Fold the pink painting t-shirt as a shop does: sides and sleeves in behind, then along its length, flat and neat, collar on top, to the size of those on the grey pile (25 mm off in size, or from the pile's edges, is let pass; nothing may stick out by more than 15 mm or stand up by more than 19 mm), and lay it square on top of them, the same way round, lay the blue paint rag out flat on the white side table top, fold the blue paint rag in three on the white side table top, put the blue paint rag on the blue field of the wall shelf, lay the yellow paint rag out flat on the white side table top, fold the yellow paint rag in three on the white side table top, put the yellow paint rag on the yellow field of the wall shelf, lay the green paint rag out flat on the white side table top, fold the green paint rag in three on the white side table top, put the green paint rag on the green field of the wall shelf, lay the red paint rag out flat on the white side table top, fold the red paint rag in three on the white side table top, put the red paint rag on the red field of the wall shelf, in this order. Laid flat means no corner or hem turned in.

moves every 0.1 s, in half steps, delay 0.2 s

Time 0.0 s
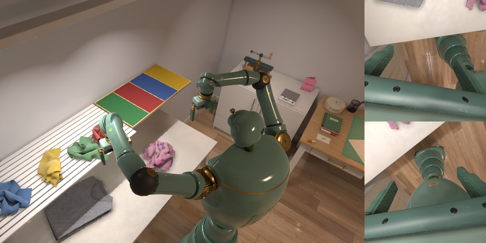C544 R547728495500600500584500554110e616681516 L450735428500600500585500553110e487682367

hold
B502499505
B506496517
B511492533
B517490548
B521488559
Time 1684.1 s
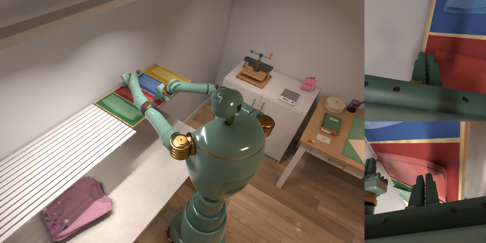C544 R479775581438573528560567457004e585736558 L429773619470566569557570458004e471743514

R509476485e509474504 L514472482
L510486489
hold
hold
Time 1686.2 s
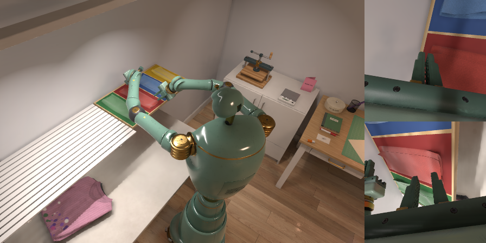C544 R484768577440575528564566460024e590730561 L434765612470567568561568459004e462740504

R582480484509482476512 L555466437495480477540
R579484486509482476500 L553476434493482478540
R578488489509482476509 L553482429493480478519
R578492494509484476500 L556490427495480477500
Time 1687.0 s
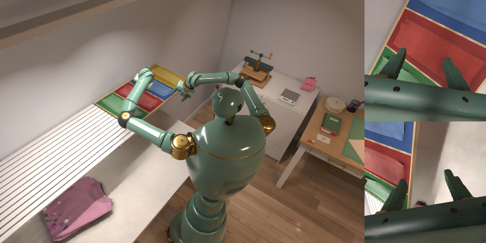C544 R518763572459588526588545487068e612719569 L458755583475579556588543478068e451734487

R581500497507482477509e549484503 L559502425493482478509
R582500499508484479500 L559500425493482478500
R578498501508484479509 L561498427495480477509
R577502499507484477500 L559500425495480477500
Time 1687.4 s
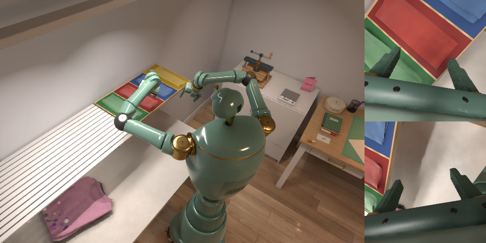C544 R535763572471592527595530502087e622715570 L470756568480584550595528491087e448730479

R576502497509484476510 L557500425495482480510
R576502497510484478500 L556500423495482480500
R577500499508484479504 L556502423493482478504
R562498501506486482500 L546502438494486483500
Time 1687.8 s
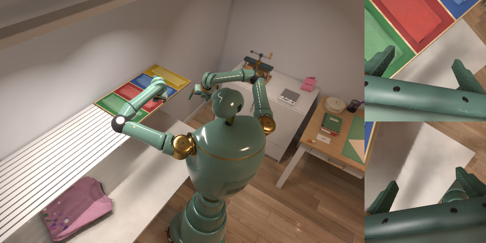C544 R552763572482594530598514515106e632711569 L483756552487588546599513504106e447726472

R543500501503490486500 L531500459495490489500
R522500501502496492500 L516500481
R506500501 L506500494498498497500
hold
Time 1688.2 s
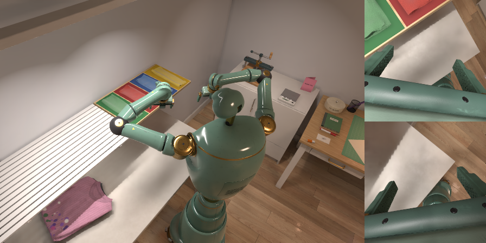C544 R565764572490594533597501526110e641710568 L492756539492590542599501515110e446724467

hold
hold
hold
hold
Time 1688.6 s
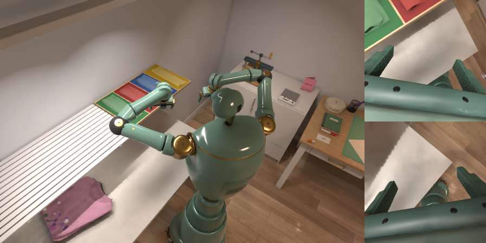C544 R566764572491594534597500526110e641709568 L493756538493591542599500516110e446723467

hold
hold
hold
hold
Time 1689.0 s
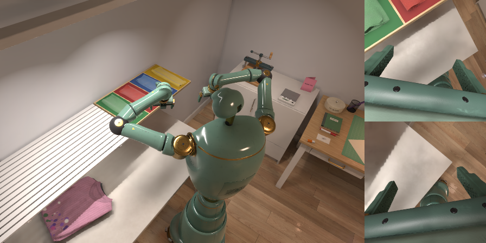C544 R566764572492594534597500526110e641709568 L493756538493591542599500516110e446723467

hold
hold
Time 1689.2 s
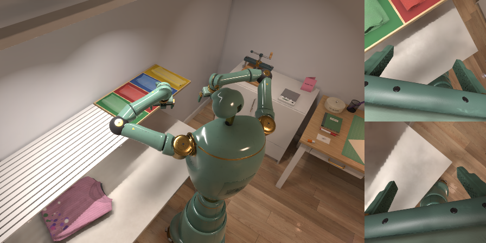C544 R566764572491594534597500526110e641709568 L493756538493591542599500516110e446723467

hold
hold
hold
hold
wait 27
done
